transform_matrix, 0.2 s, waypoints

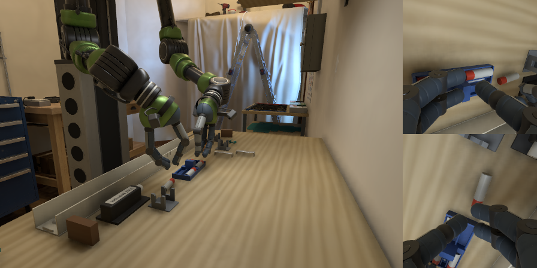R 387 -306 63, 15 11 -98, -88 -43 -18, 4, tips 0 -11 145, 12 10 147, -12 11 147. L 422 -198 61, 0 -52 -85, 0 -85 52, 10, tips 0 14 146, 12 -13 147, -12 -13 147. Base. Camera 632 -768 246, -33 92 -22, 94 34 0
right matrix: 0.445 -0.883 0.150 0.387 -0.895 -0.432 0.112 -0.306 -0.034 -0.184 -0.982 0.063; gripper: 0.004; thumb: 0.000 -0.011 0.145; index: 0.012 0.010 0.147; middle: -0.012 0.011 0.147
left matrix: 1.000 -0.004 -0.005 0.422 -0.006 -0.855 -0.519 -0.198 -0.002 0.519 -0.855 0.061; gripper: 0.010; thumb: 0.000 0.014 0.146; index: 0.012 -0.013 0.147; middle: -0.012 -0.013 0.147
base: 0.000 0.000 0.000

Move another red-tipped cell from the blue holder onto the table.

right matrix: 0.687 -0.691 0.224 0.386 -0.723 -0.623 0.298 -0.284 -0.066 -0.368 -0.928 0.066; gripper: 0.000; thumb: 0.000 -0.004 0.144; index: 0.012 0.004 0.146; middle: -0.012 0.005 0.146
left matrix: 1.000 -0.004 -0.003 0.422 -0.005 -0.854 -0.520 -0.198 0.000 0.520 -0.854 0.060; gripper: 0.009; middle: -0.012 -0.012 0.147
